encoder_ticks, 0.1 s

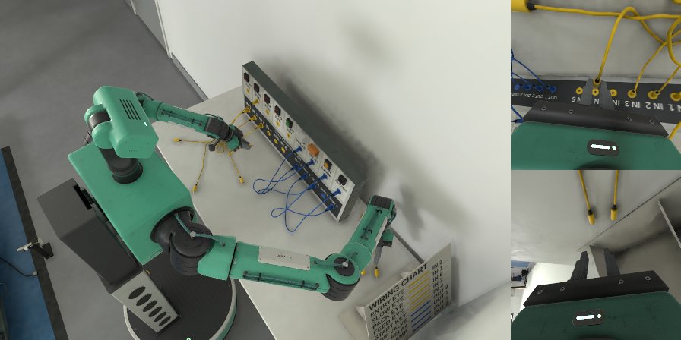R joints 77 50 -96 65 72 -108 154, 584 -554 906, -47 -43 -77, 67 -74 0, 30. L joints 44 47 -66 116 31 -60 43, 587 151 891, 59 -28 -76, 43 90 0, 13. Torso joints 690. Base. Camera -26 -627 2127, 37 43 -82, 77 -64 0
2920,2615,958,2791,2862,823,3799,30,2547,2583,1292,3372,2401,1363,2541,13,690,0,0,2048

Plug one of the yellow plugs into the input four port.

2920,2615,958,2791,2862,823,3799,30,2538,2563,1312,3359,2358,1308,2614,0,690,0,0,2048
